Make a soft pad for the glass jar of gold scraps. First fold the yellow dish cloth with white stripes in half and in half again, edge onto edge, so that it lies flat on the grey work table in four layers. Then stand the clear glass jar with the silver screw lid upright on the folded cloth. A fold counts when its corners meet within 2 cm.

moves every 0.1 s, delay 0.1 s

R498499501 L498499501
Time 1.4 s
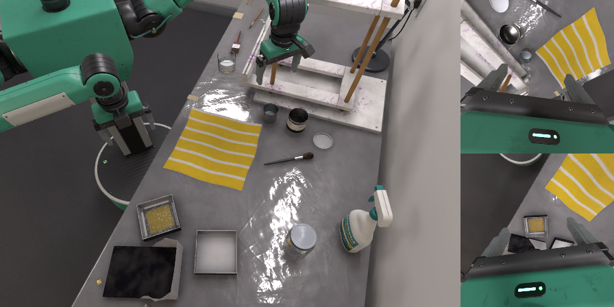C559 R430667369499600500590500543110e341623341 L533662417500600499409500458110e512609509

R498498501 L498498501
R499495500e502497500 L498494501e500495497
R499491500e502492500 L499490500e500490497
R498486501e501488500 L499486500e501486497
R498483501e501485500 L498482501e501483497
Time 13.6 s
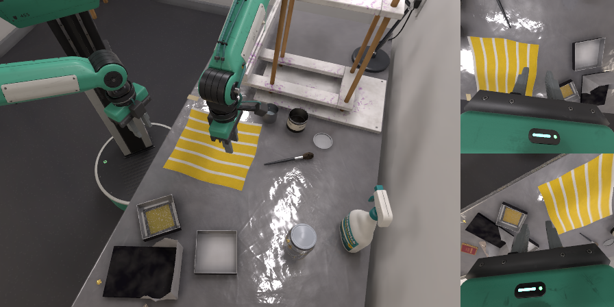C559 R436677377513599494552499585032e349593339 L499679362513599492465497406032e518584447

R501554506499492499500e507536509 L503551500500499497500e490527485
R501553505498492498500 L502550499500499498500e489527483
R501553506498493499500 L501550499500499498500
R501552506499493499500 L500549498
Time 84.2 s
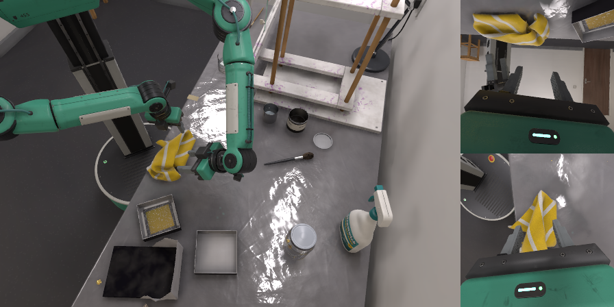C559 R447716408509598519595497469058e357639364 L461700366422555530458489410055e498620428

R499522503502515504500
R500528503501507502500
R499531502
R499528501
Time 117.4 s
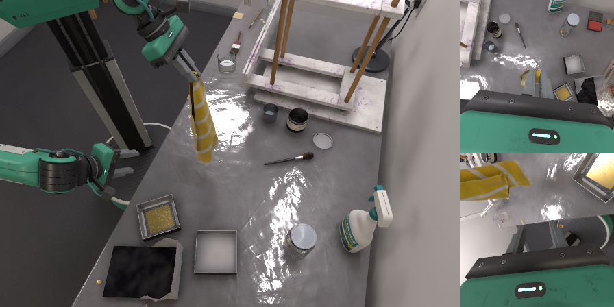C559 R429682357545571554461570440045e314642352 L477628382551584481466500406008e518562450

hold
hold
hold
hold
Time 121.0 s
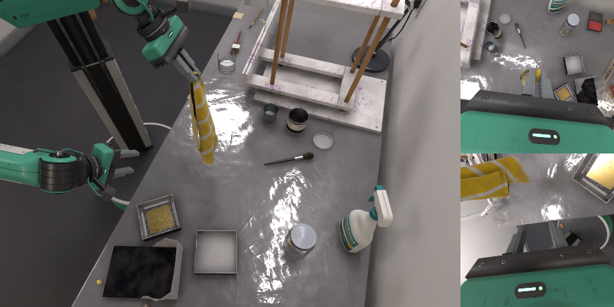C559 R429682357545571554461570440045e314642352 L477628382551584481466500406008e518562450

hold
hold
hold
hold
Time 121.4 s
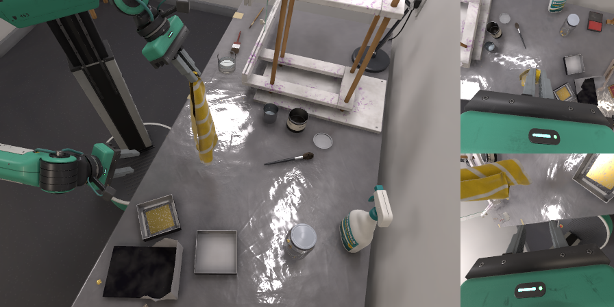C559 R429682357545571554461570440045e314642352 L477628382551584481466500406008e518562450

hold
hold
hold
hold
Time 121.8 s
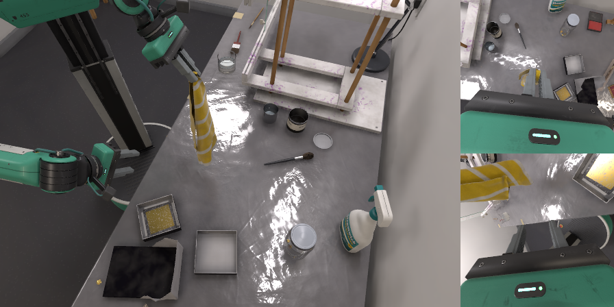C559 R429682357545571554461570440045e314642352 L477628382551584481466500406008e518562450

hold
hold
hold
hold
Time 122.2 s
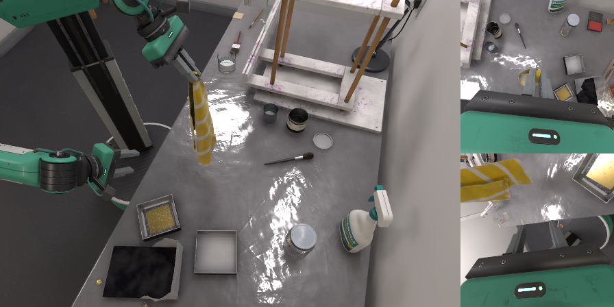C559 R429682357545571554461570440045e314642352 L477628382551584481466500406008e518562450

hold
hold
hold
hold
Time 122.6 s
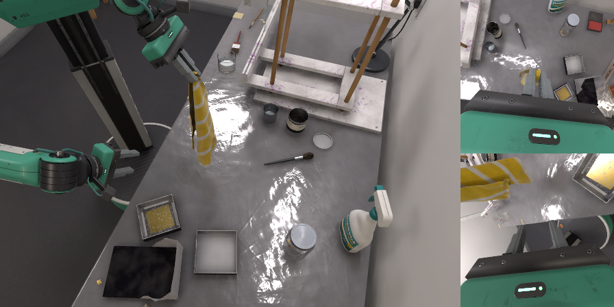C559 R429682357545571554461570440045e314642352 L477628382551584481466500406008e518562450

hold
hold
hold
hold
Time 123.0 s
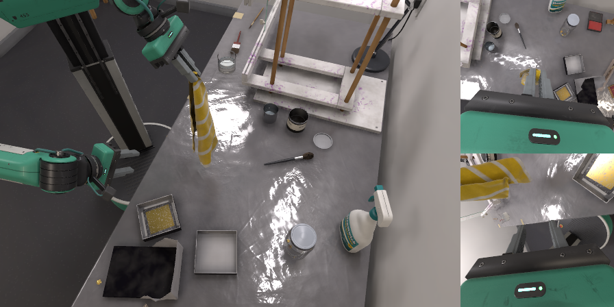C559 R429682357545571554461570440045e314642352 L477628382551584481466500406008e518562451

hold
hold
hold
hold
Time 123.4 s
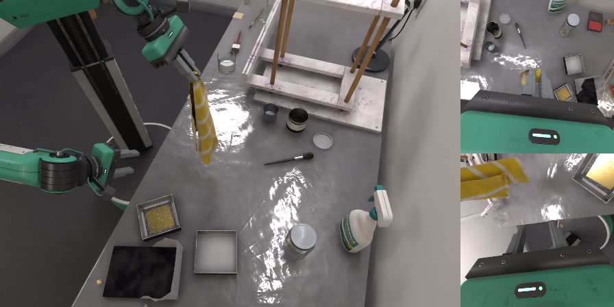C559 R429682357545571554461570440045e314642352 L477628382551584481466500406008e518562450

hold
hold
hold
hold
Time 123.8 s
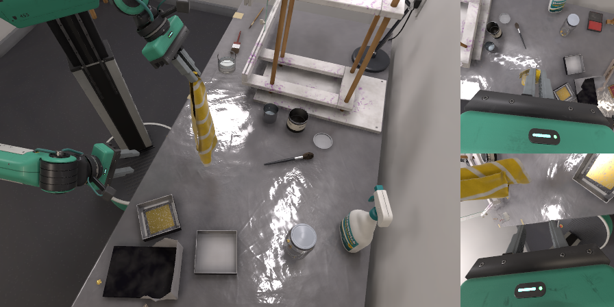C559 R429682357545571554461570440045e314642352 L477628382551584481466500406008e518562451

hold
hold
hold
hold
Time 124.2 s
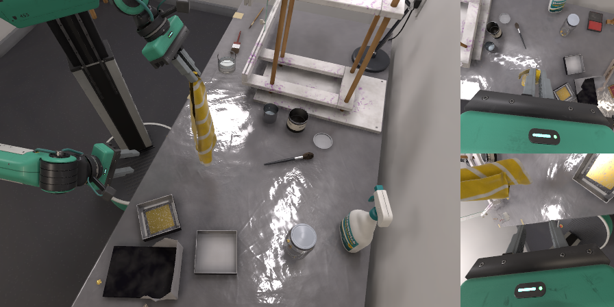C559 R429682357545571554461570440045e314642352 L477628382551584481466500406008e518562450

hold
hold
hold
hold
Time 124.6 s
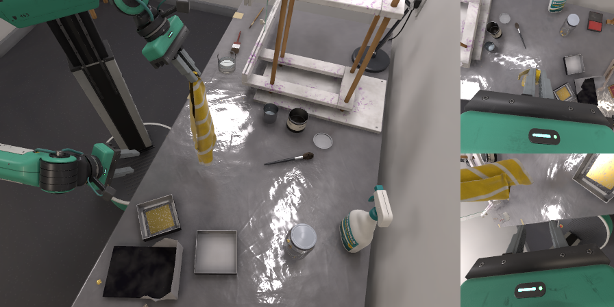C559 R429682357545571554461570440045e314642352 L477628382551584481466500406008e518562450

hold
hold
hold
hold
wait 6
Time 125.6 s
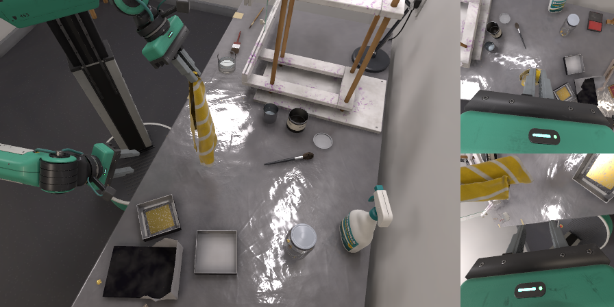C559 R429682357545571554461570440045e314642352 L477628382551584481466500406008e518562450

hold
hold
hold
hold
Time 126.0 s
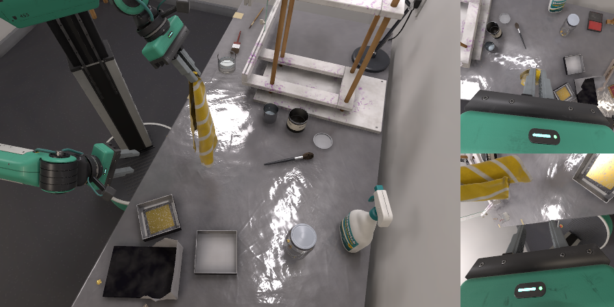C559 R429682357545571554461570440045e314642352 L477628382551584481466500406008e518562450

hold
hold
hold
hold
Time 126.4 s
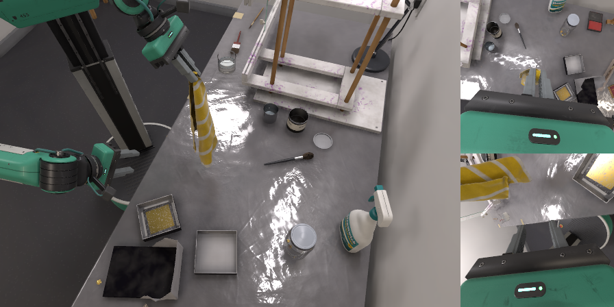C559 R429682357545571554461570440045e314642352 L477628382551584481466500406008e518562451

hold
hold
hold
hold
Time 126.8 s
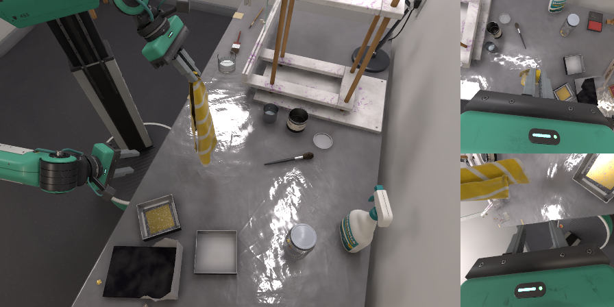C559 R429682357545571554461570440045e314642352 L477628382551584481466500406008e518562450

hold
hold
hold
R500499502499499498489 L499499501500502501500
R501500503499498496500 L499499501501503501500
